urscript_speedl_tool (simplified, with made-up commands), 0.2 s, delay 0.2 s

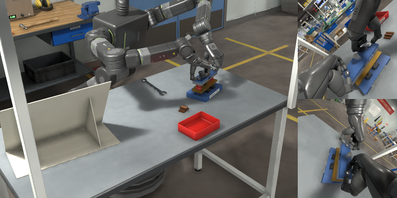R 211 810 1680, 0 100 0, 85 0 52, 13, tips 17 27 107, 18 67 108, 6 44 74, -10 40 66, -21 39 59. L 285 810 1784, 0 100 0, -54 0 84, 13, tips 17 -27 106, 17 -67 108, 6 -44 74, -10 -40 66, -21 -39 60. Base. Camera 909, -2 47 88, 100 4 0

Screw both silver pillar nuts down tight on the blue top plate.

right: speedl(in_tool([-0.004, 0.001, 0.005, 0.00, 0.00, 0.00]), a=5)
right: rq_move(244)
right: set_thumb([0.000, 0.000, 0.000])
right: set_index([0.001, -0.019, 0.005])
right: set_middle([0.000, 0.000, 0.000])
right: set_ring([0.000, 0.000, 0.000])
right: set_little([0.000, 0.000, 0.000])
left: speedl(in_tool([0.000, 0.000, 0.000, 0.00, 0.00, 0.00]), a=5)
left: rq_move(244)
left: set_thumb([0.000, 0.000, 0.000])
left: set_index([0.002, 0.018, 0.001])
left: set_middle([0.000, 0.000, 0.000])
left: set_ring([0.000, 0.000, 0.000])
left: set_little([0.000, 0.000, 0.000])
set_base([0.000, 0.000, 0.00])
